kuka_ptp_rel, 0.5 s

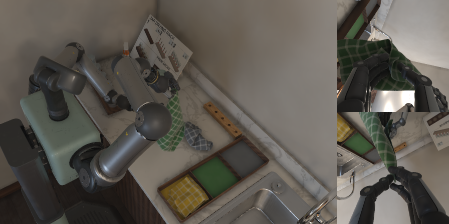R joints 157 22 -107 121 -75 19 122, 492 -81 1366, 64 -6 -76, 36 90 24, 0, tips 0 -7 145, 23 -1 145, 0 11 150, -23 -1 145. L joints 73 48 -117 119 38 1 -88, 514 -34 1128, 45 -89 11, 41 32 85, 19, tips 0 19 145, 23 -18 147, 0 -18 147, -23 -18 147. Torso joints 809. Base. Camera -118 -777 2320, 42 49 -76, 81 -58 8

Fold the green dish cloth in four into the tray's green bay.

L: GRIP(0.9)
L: SET_thumb({thumb_x 0.0, thumb_y -8.2, thumb_z 0.0})
L: SET_index({index_x 0.0, index_y 8.1, index_z 0.1})
L: SET_middle({middle_x 0.0, middle_y 6.7, middle_z 0.1})
L: SET_ring({ring_x 0.0, ring_y 7.1, ring_z 0.1})
